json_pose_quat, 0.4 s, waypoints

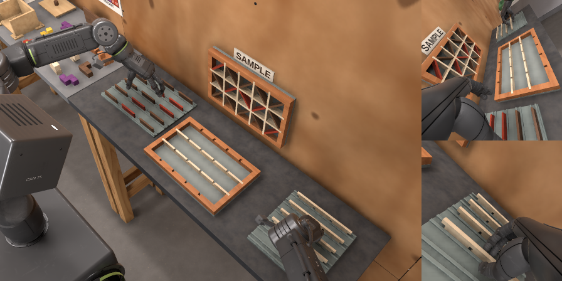R 532 -259 28, 0 0 -100, 100 1 0, 16, tips 13 25 105, 20 53 105, 6 54 105, -9 33 55, -17 33 50. L 528 330 143, 0 0 -100, -50 86 0, 81, tips 13 11 103, 20 -89 104, 6 -90 105, -8 -33 56, -18 -33 50. Base. Camera 41 -435 995, 45 45 -78, 71 -70 0
{"right": {"position": [0.532, -0.259, 0.028], "rotation": [0.000, -0.703, -0.711, 0.001], "gripper": 0.016, "thumb": [0.013, 0.025, 0.105], "index": [0.020, 0.053, 0.105], "middle": [0.006, 0.054, 0.105], "ring": [-0.009, 0.033, 0.055], "little": [-0.017, 0.033, 0.050]}, "left": {"position": [0.528, 0.330, 0.143], "rotation": [0.000, -0.261, 0.965, -0.001], "gripper": 0.081, "thumb": [0.013, 0.011, 0.103], "index": [0.020, -0.089, 0.104], "middle": [0.006, -0.090, 0.105], "ring": [-0.008, -0.033, 0.056], "little": [-0.018, -0.033, 0.050]}, "base": [0.000, 0.000, 0.000]}

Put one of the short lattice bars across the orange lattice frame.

{"right": {"position": [0.532, -0.259, 0.025], "gripper": 0.008, "thumb": [0.013, 0.033, 0.104], "index": [0.018, 0.047, 0.103], "middle": [0.005, 0.049, 0.103], "little": [-0.018, 0.033, 0.050]}, "left": {"position": [0.528, 0.329, 0.143], "thumb": [0.013, 0.010, 0.103], "index": [0.019, -0.089, 0.104]}}
